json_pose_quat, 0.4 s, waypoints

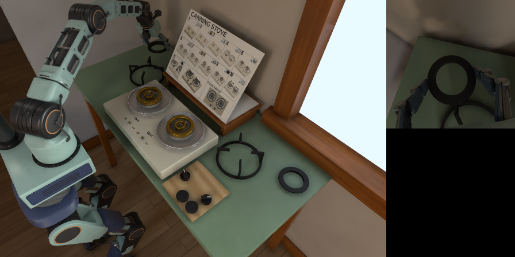R 699 420 81, 37 22 -90, 50 -87 0, 108. Base. Camera 28 -707 895, 42 51 -75, 78 -62 1
{"arm": {"position": [0.699, 0.420, 0.081], "rotation": [0.059, -0.942, -0.252, -0.214], "gripper": 0.108}, "base": [0.000, 0.000, 0.000]}

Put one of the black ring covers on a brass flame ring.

{"arm": {"position": [0.581, 0.321, 0.119], "rotation": [0.045, -0.955, -0.201, -0.213], "gripper": 0.099}}
